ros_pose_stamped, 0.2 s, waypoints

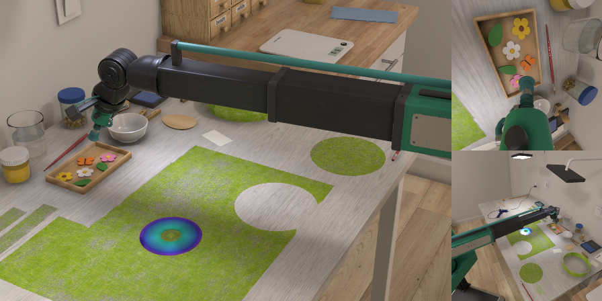R 649 770 840, 26 33 -91, 60 68 42, 40. Camera -768 838 1647, 83 -21 -52, -25 -97 -1
pose: {position: {x: 0.6485, y: 0.7697, z: 0.8397}, orientation: {x: 0.340, y: 0.915, z: 0.207, w: 0.064}}
gripper: {position: 0.0400}

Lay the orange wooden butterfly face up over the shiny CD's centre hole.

pose: {position: {x: 0.6604, y: 0.7753, z: 0.8264}, orientation: {x: 0.325, y: 0.929, z: 0.168, w: 0.058}}
